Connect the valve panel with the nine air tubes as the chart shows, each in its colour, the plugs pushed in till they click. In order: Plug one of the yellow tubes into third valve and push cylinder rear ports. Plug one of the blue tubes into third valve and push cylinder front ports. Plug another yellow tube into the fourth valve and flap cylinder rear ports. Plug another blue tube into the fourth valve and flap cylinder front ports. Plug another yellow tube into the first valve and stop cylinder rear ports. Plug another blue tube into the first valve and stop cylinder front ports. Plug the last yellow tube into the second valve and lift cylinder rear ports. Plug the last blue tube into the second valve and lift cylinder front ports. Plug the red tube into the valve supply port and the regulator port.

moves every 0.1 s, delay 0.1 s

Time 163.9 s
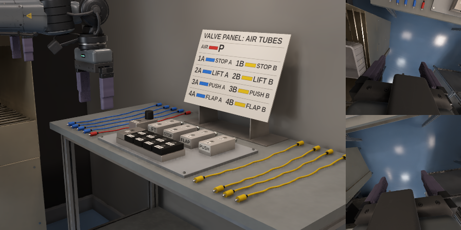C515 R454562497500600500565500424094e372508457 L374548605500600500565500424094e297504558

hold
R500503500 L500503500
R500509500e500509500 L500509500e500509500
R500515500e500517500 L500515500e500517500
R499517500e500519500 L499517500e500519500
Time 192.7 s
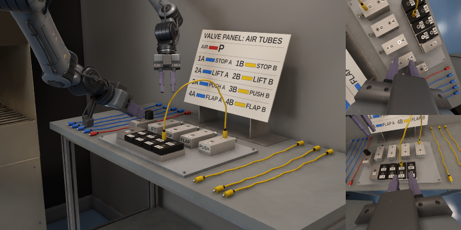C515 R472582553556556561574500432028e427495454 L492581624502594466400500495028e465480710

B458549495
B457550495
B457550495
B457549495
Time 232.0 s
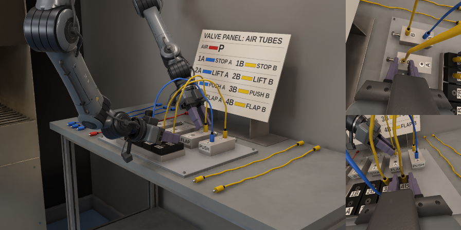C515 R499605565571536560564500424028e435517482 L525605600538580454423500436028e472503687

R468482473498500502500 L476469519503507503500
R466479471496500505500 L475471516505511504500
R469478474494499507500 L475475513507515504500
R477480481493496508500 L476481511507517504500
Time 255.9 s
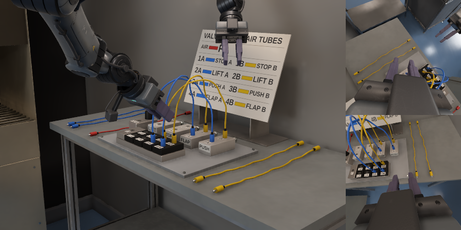C515 R497576517553566553570500429028e455495414 L545547558497577437400500505028e516473667

B534464496
B529469497
B523475498
B517482499
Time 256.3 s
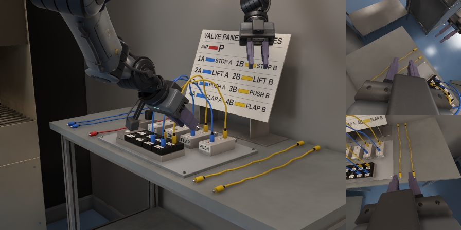C515 R511576498554566552569500428028e467495396 L559547539496577437400500506028e532473649

B510490499
hold
hold
hold
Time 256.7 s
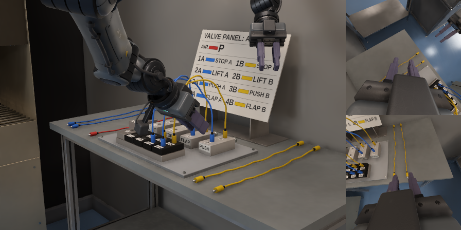C515 R515576493554566552569500428028e472495390 L564547533496577437400500507028e537473643

hold
hold
hold
R502503502497500503500 L506509504504503500500
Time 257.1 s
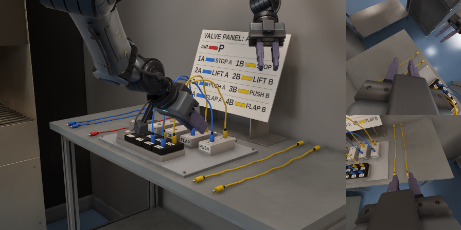C515 R515576493554566552569500428028e471495391 L563547534496577437400500507028e537473643

R505507504495500506500 L512519509507506499500
R508510505493500508500 L518528513510509498500
R508512506491500509500 L520534517513511498500
R509512506490500510500 L522536517514512497500
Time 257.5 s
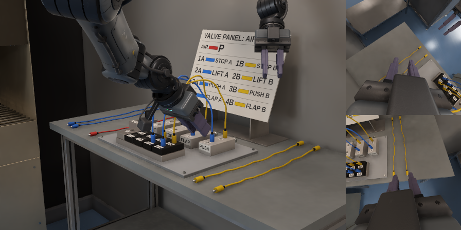C515 R517579495549574547569501428028e473497393 L568554537492583445401500515028e541476639

R509512506490500511500 L522537518514512497500
R508513506490500511500 L521537517514512496500
R508514506490500511500 L521536517514512495500
R508513507490501511500 L520536518513511494500
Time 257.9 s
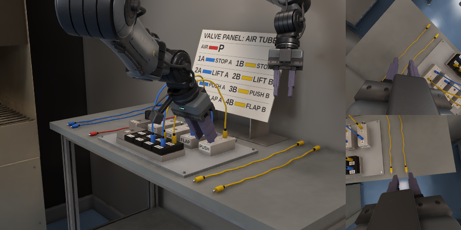C515 R520584497536586535569500427028e476504399 L578571545488593465406500533028e551482629

R509512506490501510500 L520536518513511494500
R507513506490500510500 L519534518514511493500
R508513505491500510500 L519531516514510492500
R507512505491500510500 L517527515513509491500
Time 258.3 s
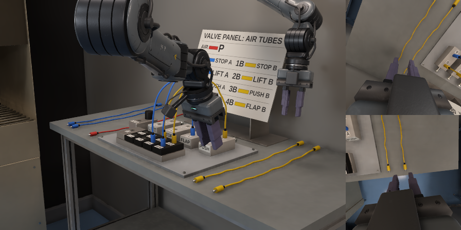C515 R524590500522595521568500427028e480511409 L586586553492599486413500549028e557487619

R506512505491500509500 L516523514513508490500
R506511505492500509500 L514519514514507490500
R505510504493500509500 L513515512514506490500
R504510504493500508500 L512511511514505489500e507503486
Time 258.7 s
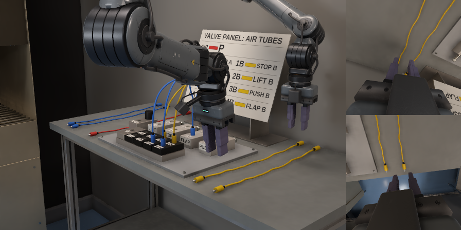C515 R527595502509599508568500427028e480517422 L593597559505600507420500559028e560490612

R505510503493500507500 L511509511514505488500
R506510503493500507500 L511508511514504488500
R504510504493501508500 L510508510514504488500
R504510504493501508500 L510507510513504488500
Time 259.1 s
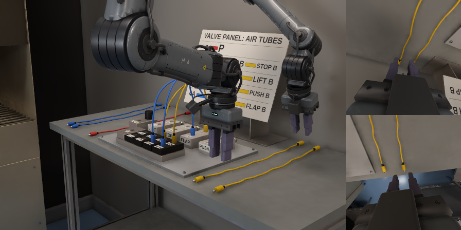C515 R529600503497600497568500427028e481520433 L599602564522594526424500565028e563492606

R505510503493500507500 L511506511513504487500
R505510503493500507500 L511506511513504487500
R504510503493500507500 L510507510513504487500
R504510503493500507500 L510507511512503487500
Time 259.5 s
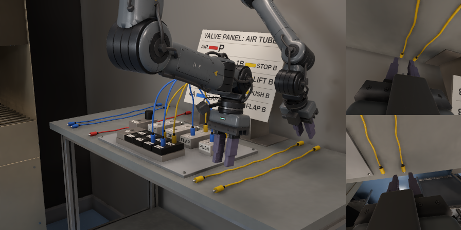C515 R531605505485598487567500426028e486522444 L603605569541581542428500570028e563495599

R504510502494500507500 L510506511512503488500
R503508503495500506500 L508505509510503490500
R502505502496500505500 L506504505507503492500
L503502503
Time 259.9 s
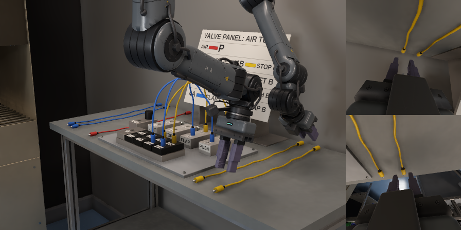C515 R532609506475594478567500426028e493523454 L608607573556564553432500573028e563498590

hold
hold
hold
hold
R496510497 L507510507
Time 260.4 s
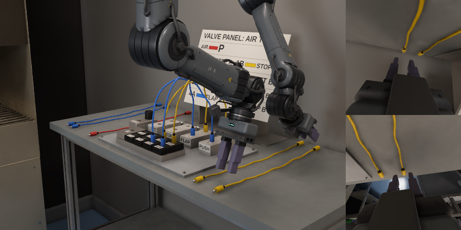C515 R533609506473593476567500426028e494523456 L608608574559560554433500574028e563499588

R492519495500501500500 L513519513500501500500
R491522494 L514522513
R493520496 L512520511
R496516497 L508516507
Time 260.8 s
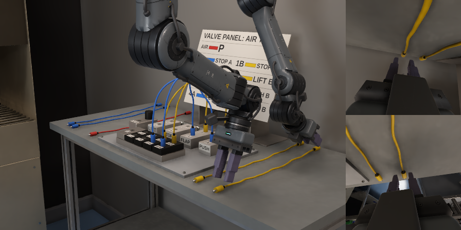C515 R530616505473593476567500426028e494523456 L613614579560560553433500575028e562501583

R498511498 L505510504
R499505499 L502505501
hold
R500501500
